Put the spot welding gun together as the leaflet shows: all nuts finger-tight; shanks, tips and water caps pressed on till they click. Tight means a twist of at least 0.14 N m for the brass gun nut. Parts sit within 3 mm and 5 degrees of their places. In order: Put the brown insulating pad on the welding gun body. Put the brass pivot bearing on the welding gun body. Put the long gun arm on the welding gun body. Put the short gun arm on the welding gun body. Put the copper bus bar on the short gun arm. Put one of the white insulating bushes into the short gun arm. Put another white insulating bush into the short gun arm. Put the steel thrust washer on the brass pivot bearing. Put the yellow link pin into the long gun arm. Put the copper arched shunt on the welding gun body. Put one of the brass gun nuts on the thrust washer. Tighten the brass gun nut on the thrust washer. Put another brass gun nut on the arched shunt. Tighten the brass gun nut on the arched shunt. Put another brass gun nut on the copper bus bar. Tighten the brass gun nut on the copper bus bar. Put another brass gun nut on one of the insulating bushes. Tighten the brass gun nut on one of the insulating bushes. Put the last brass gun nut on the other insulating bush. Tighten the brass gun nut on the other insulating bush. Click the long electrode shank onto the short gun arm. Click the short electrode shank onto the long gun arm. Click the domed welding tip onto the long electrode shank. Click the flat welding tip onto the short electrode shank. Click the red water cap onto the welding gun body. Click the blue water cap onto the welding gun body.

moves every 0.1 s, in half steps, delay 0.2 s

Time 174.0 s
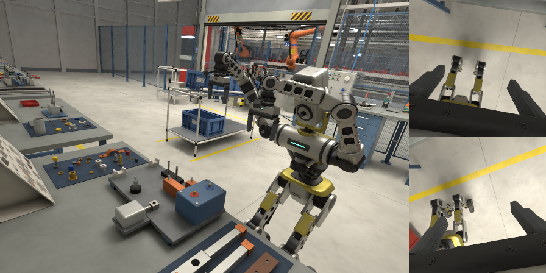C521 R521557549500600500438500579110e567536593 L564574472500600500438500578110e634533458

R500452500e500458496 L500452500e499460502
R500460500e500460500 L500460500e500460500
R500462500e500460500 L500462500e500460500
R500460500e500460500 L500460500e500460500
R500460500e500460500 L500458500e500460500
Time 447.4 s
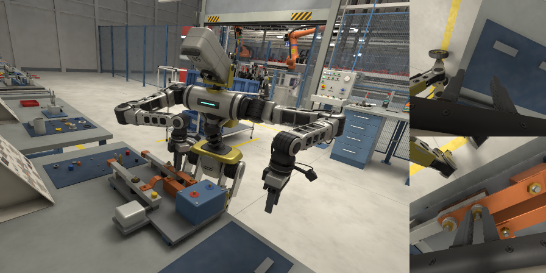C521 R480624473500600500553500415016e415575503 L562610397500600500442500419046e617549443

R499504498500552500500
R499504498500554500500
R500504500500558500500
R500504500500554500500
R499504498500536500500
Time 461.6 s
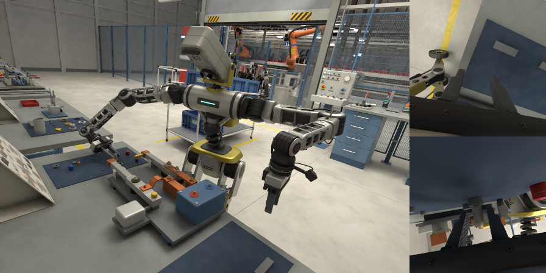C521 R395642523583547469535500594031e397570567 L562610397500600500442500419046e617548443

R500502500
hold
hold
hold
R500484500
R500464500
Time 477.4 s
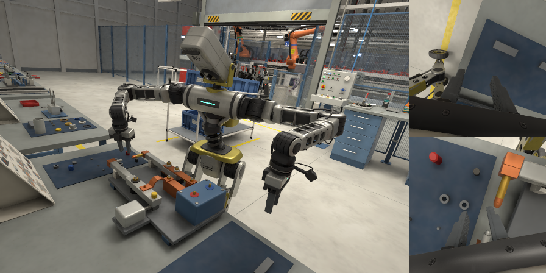C521 R411626510503599512599499485032e397561574 L562610397500600500442500419046e617548443

R501500523447438492500
R502500522450444487500e563452588
R504502520457450483500
R503508519462454482500
R501512520463456481500e519504520
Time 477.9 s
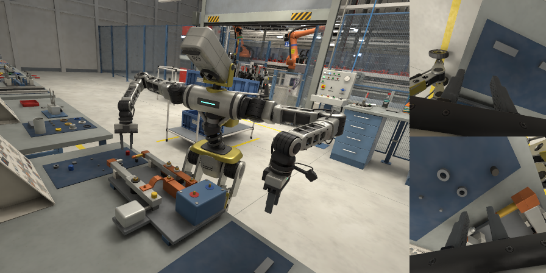C521 R411626517516593468591499540032e413547600 L562610397500600500442500419046e617548443

R504518523465456477500e505522506
R508524525468454474500
R509532526469450469500
R510544534468444462500
R508548535470444460500
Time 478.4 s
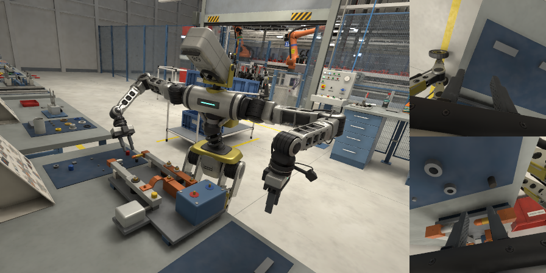C521 R413632524553572456565498576032e412552600 L562610397500600500442500419046e617549443

R505540527477456467500
R503528519486472477500
R503514510494486490500
hold
R500502500501500502500
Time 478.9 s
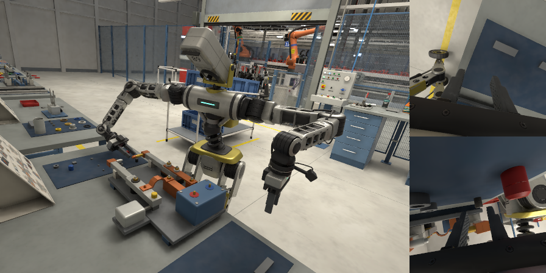C521 R414642530583546468535501594032e400561581 L562610397500600500442500419046e617549443

hold
R506504498
R520512493
R532520489
R535520486e494504487
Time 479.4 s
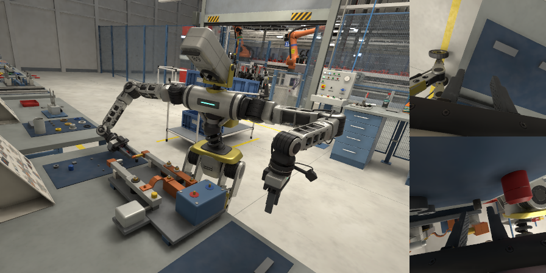C521 R417644529583547469536500593032e400561581 L562610397500600500442500419046e617549443

R528516490e494500487
R513508494e496500493
Re500502500
hold
R500500500502500499468
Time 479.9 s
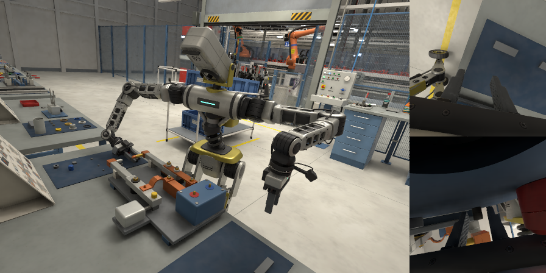C521 R422646527583547468536500593032e399562579 L562610397500600500442500419046e617549443

hold
R500502500
hold
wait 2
R500476500503498503500
R500452497505494506500
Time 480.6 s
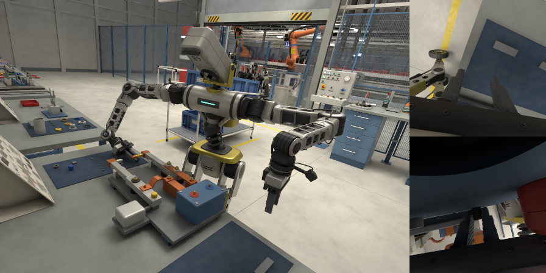C521 R422646527583546469536500593015e399562579 L562610397500600500442500419046e617549443

R501440492511478517500
R501440486518460531500
R499446480524446548500
R494450477526438559500
R488450473521434566500
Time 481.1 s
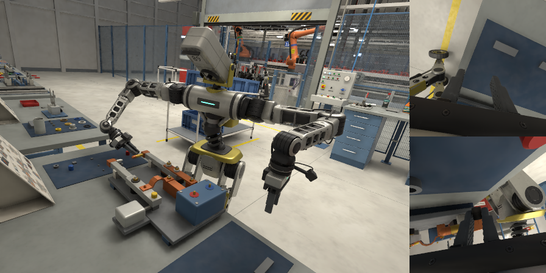C521 R422633525577564493515494599015e401557584 L562610397500600500442500419046e617549443

R486450470517434567500
R483454467510434568500
R482464463501434567500
R484486459495434566500e488486414
R483512454490434566500e491490408
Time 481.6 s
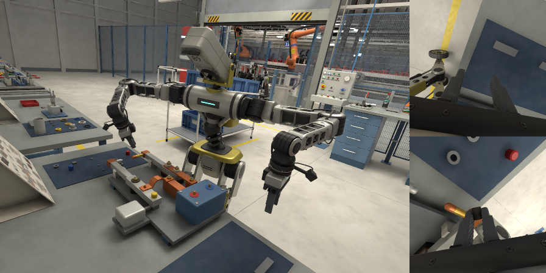C521 R418620517512593535465471589015e395555564 L562610397500600500442500419046e617549443

R483544452483436564500e498512413 Le500498500
R487564451478440558500
R492564460481452542500
R498552473485468526500
R500530487492484512500
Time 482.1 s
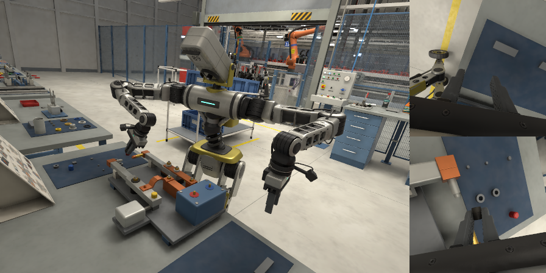C521 R415629504443582509441452565015e394560541 L562610397500600500442500419046e617548443

hold
hold
hold
hold
R495500497
R489500491498500501500
